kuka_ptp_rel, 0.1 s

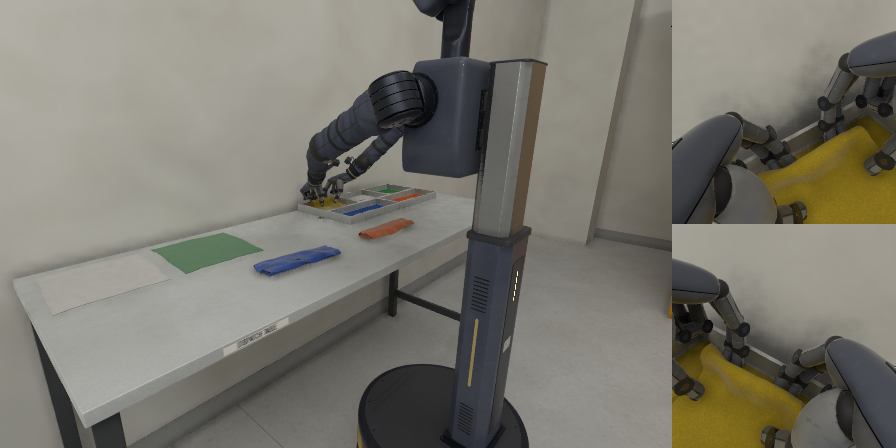R joints 89 27 -144 58 37 11 109, 700 -210 838, 3 38 -92, 99 14 9, 32, tips 15 23 124, 24 70 126, 6 70 125, -10 41 62, -22 39 59. L joints 67 -9 -94 32 58 -26 56, 700 -133 837, 3 -38 -92, -99 14 -9, 31, tips 15 -24 125, 24 -70 126, 6 -70 126, -10 -41 63, -22 -40 56. Torso joints 736. Base. Camera -443 955 1211, 66 -69 -29, -72 -69 0

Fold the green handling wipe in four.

R: PTP_REL {A1 0.14, A2 0.04, A3 -0.02, A4 0.22, A5 0.02, A6 -0.13, A7 -0.01}
R: GRIP(32.8)
L: PTP_REL {A1 0.13, A2 0.68, A3 -0.23, A4 1.42, A5 -1.08, A6 -0.33, A7 1.49}
L: GRIP(32.4)
